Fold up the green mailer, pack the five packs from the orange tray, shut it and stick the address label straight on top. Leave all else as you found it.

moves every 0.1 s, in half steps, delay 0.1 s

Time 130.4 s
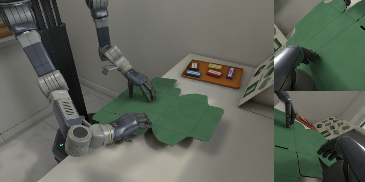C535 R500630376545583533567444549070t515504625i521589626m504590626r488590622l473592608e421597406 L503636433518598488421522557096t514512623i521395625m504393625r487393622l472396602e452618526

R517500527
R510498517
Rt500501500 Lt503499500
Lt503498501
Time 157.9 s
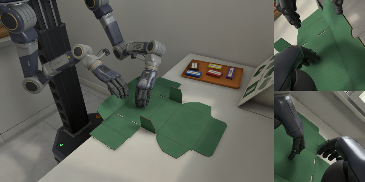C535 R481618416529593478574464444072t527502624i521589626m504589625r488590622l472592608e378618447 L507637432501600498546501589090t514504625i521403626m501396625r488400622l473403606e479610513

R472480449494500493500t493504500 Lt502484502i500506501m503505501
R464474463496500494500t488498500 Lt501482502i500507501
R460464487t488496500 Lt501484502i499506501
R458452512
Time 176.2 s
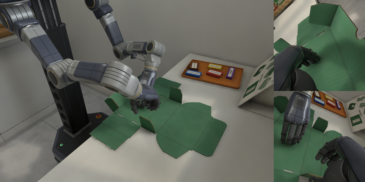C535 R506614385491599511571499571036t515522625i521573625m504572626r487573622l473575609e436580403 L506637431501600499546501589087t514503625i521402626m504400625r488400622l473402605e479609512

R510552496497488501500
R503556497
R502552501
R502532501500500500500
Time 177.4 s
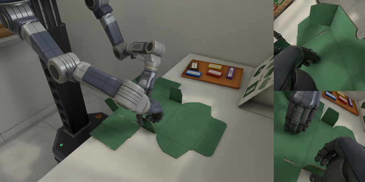C535 R507627385490599510567500575024t515528625i521567625m504566626r487567622l473570609e437578403 L506637431501600499546501589087t514503625i521402626m504400625r488400622l473402605e479609512

Ri500495500m500494500r500494500l500495500
Rt499505500i500495500m500494500r500494500l500495500
Rt499505500i500495500m500494500r500494500l500495500
Rt500505500i500495500m500494500r500494500l500495500
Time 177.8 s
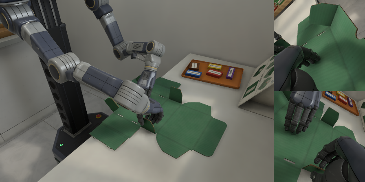C535 R507627385490599510567500575011t515533625i521561625m504558626r487559622l473563609e437578403 L506637431501600499546501589087t514503625i521402626m504400625r488400622l473402605e479609512

Rt500505500i500495500m500494500r500494500l500495500
Rt500505500i500495500m500494500r500494500l500495500
Ri500495500l500495500
Rt500501499i500495500m500499499r500499499l500495500
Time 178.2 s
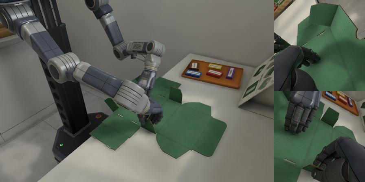C535 R508627385490599510567500575003t515536625i521555626m504553626r487553623l472557609e437577403 L506637431501600499546501589087t514503625i521402626m504400625r488400622l473402605e479609512

Rt501510497i500497499m501496498r501497499l500492500
Rt502523491i499491496m501493496r501495498
Rt504534485i499486493m501489495r501495498
Rt505536482i499485493m501488494r501493497
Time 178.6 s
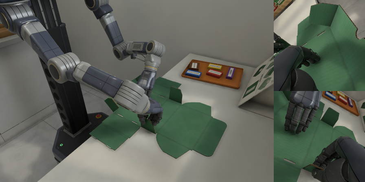C535 R508627385490599510566500575000t515538625i521551624m504553626r487554623l472549609e437577403 L506637431501600499546501589087t514503625i521402626m504400625r488400622l473402605e479609512

Ri499486493
Rm501487493r501492496
R495498507496500498500
R487494516489500491500
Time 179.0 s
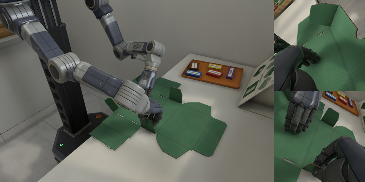C535 R507627385491599508566500575000t515539624i522550624m506552626r487554622l472549609e437579403 L506637431501600499546501589087t514503625i521402626m504400625r488400622l473402605e479609512

R481490524487502486500
R474492530486502483500
R464498533481500479500
R456506536478500475500
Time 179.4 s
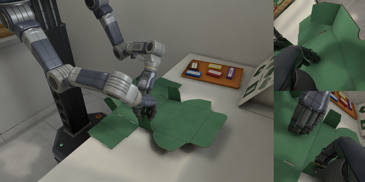C535 R503626389505600495566500575000t515540624i522551625m506552626r487552622l472549609e426596411 L506637431500600499547501588088t514504625i521402626m507400624r488400622l473402605e479609512

R456516538477500473500 Lm497499501
R458530538479500474500i498484492r501495498 L502522505t501499500
R459546535480500476500 Lt501498500i500501500
R464554528482500481500i499485492m499489494r501496499 Lt502497500
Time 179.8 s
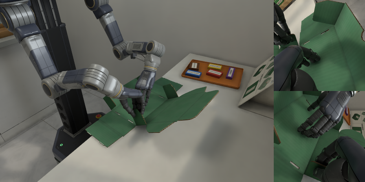C535 R496627395528593476567499574000t512540624i518552624m506552625r487552621l469551610e410611424 L506637431501600499547501588089t513504625i521401626m506399624r488400622l473402605e479609512

R478546517492500494500 Lt502498501
R493534501 Lt502499501
hold
hold
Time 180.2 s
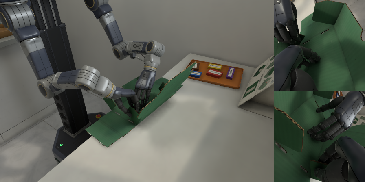C535 R493630398532591472566500575000t512541623i517553624m502552625r487551622l471551610e405614429 L506637432501600499547501588088t513504625i521402626m506399624r488400622l473402605e480609512

Lt502496500i500501500m498502501
Lt502494501i500503501
R498526495503504503500t507527487i503486494m503491495l502497499 Lt502493501
R493532497503506503500t506523490i503489496m503492497 Lt502495501i500502500
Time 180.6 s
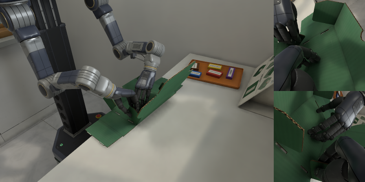C535 R493630398532591472567500575000t512541623i517553624m503552625r487551622l471551610e405614429 L506637432501600499547501588088t513504625i521403626m506398624r488400622l473402605e480609512

R487538499503508503500t506520492i503490497m502493497r501497499 Lt502497501i500501500m498502501
R487538499503508503500t504518493i502491497l501498499
R487536501503510503500t503516494i501491497 Lt502498500m498501501
R487534501503510503500t502515495i500492497m500493497r500497499 Li500499500
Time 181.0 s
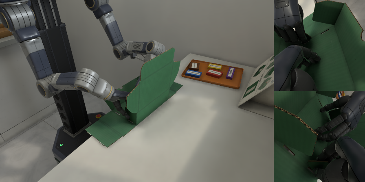C535 R490635400530591471570500571000t514540624i521553625m504553626r488552622l472551610e401615432 L506637432501600499547501588088t513504625i521403626m506398624r488400622l473402605e480609512

R487528499503508503500t502515495i500493497 Lt502497500i499500500
R490524498t504515495i500494497 Lt502498501
Rt505515495i500495498m501494497r501496498l503497499
R493520497503502503500t506514495i499496498l504496499 Lt501499501
